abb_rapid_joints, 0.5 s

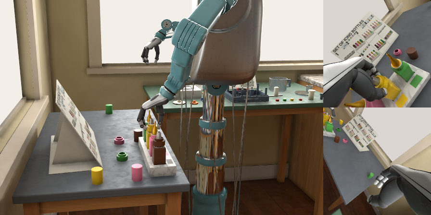R joints -37 52 35 114 80 -63 -34, 299 -449 278, 0 0 -100, 87 50 0, 35, tips 16 22 124, 21 72 126, 4 72 125. L joints 51 59 -119 122 -12 -63 110, 276 255 125, 0 1 -100, -100 0 0, 34, tips 16 -21 124, 21 -70 125, 4 -71 125. Torso joints 575. Base. Camera 233 1664 588, 0 -96 -26, -100 -1 1
T_ROB_R: MoveAbsJ [-37.1,52.1,35.5,114.1,80.0,-62.6,-34.2], vmax, fine, tool0;
T_ROB_R: g_MoveTo 35.0;
T_ROB_R: Set_thumb [15.6,21.9,124.5];
T_ROB_R: Set_index [21.2,71.7,125.7];
T_ROB_R: Set_middle [4.4,72.2,125.5];
T_ROB_L: MoveAbsJ [51.5,59.1,-119.1,121.8,-12.3,-63.3,110.4], vmax, fine, tool0;
T_ROB_L: g_MoveTo 34.3;
T_ROB_L: Set_thumb [15.6,-21.1,124.0];
T_ROB_L: Set_index [21.4,-70.0,125.2];
T_ROB_L: Set_middle [3.5,-70.9,125.1];
Set_torso [575.1];
Set_base [0.0,0.0,0.0];

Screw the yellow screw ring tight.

T_ROB_R: MoveAbsJ [-37.0,52.1,35.5,114.0,80.0,-62.6,-34.1], vmax, fine, tool0;
T_ROB_R: g_MoveTo 35.3;
T_ROB_R: Set_thumb [15.8,21.1,124.4];
T_ROB_L: MoveAbsJ [69.5,63.7,-132.7,110.9,-17.8,-11.4,76.7], vmax, fine, tool0;
T_ROB_L: g_MoveTo 19.3;
T_ROB_L: Set_thumb [17.3,-47.9,116.2];
T_ROB_L: Set_index [20.4,-52.2,120.2];
T_ROB_L: Set_middle [4.3,-61.4,122.2];
